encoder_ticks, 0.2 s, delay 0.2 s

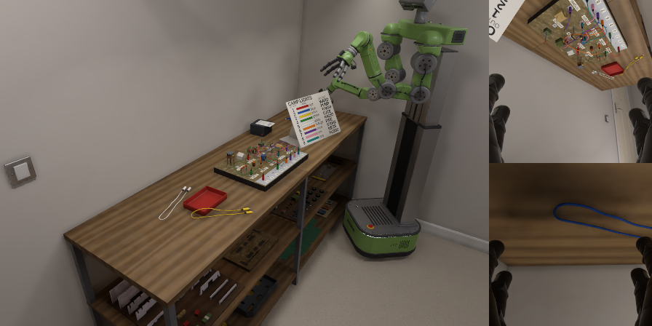R joints 51 -26 52 73 29 -71 -85, 424 -559 76, 51 -39 -77, 62 79 1, 126, tips 18 -74 146, 18 74 147, -18 74 147, -18 -74 147. L joints -20 -4 86 73 37 -147 -17, 559 120 473, 70 13 -71, -18 98 0, 126, tips 18 75 146, 18 -74 147, -18 -74 146, -18 74 147. Torso joints 819. Base. Camera 1211 1965 921, -8 -88 -47, -100 10 0
2624,1753,2636,2880,2378,1245,1085,126,18,-74,146,18,74,147,-18,74,147,-18,-74,147,1826,2003,3027,2879,2474,370,1852,126,18,75,146,18,-74,147,-18,-74,146,-18,74,147,819,0,0,2048

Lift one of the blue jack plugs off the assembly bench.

2584,1820,2667,2790,2413,1156,1283,105,18,-59,147,18,59,146,-18,60,147,-18,-60,147,1826,2004,3026,2878,2474,371,1852,126,18,74,146,18,-74,146,-18,-74,147,-18,74,146,819,0,0,2048
